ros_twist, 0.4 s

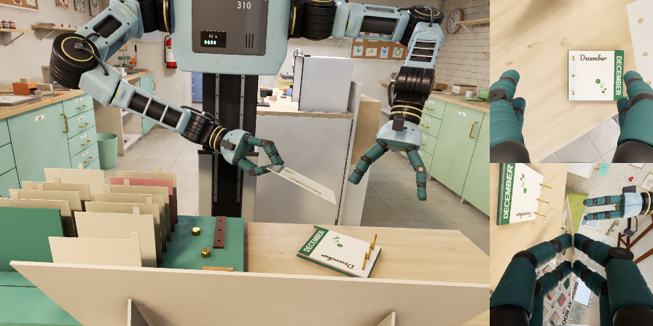R 340 122 186, 45 86 -24, -16 34 93, 0, tips 19 -5 130, 19 6 131, -19 6 131, -19 -5 130. L 426 348 180, 36 -23 -91, -54 -84 0, 112, tips 18 66 131, 19 -66 131, -19 -66 131, -19 66 131. Base. Camera 1062 40 441, -94 2 -33, 0 100 4

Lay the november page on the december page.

right_twist: {linear: {x: -0.031, y: 0.156, z: -0.152}, angular: {x: 0.40, y: 0.21, z: -0.46}}
right_gripper: {position: 0.000}
right_thumb: {thumb_x: 0.000, thumb_y: 0.000, thumb_z: 0.000}
right_index: {index_x: 0.000, index_y: 0.000, index_z: 0.000}
right_middle: {middle_x: 0.000, middle_y: 0.000, middle_z: 0.000}
right_ring: {ring_x: 0.000, ring_y: 0.000, ring_z: 0.000}
left_twist: {linear: {x: 0.000, y: 0.001, z: 0.000}, angular: {x: 0.00, y: 0.00, z: 0.00}}
left_gripper: {position: 0.112}
left_thumb: {thumb_x: 0.000, thumb_y: 0.000, thumb_z: 0.000}
left_index: {index_x: 0.000, index_y: 0.000, index_z: 0.000}
left_middle: {middle_x: 0.000, middle_y: 0.000, middle_z: 0.000}
left_ring: {ring_x: 0.000, ring_y: 0.000, ring_z: 0.000}
cmd_vel: {linear: {x: 0.000, y: 0.000}, angular: {z: 0.000}}
